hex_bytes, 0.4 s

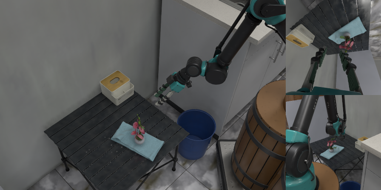R 77 1225 1036, -60 80 -6, 8 -1 -100, 47. Camera 1897, 0 76 65, 100 0 0

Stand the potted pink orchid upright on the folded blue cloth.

8076D073F7FC805803994
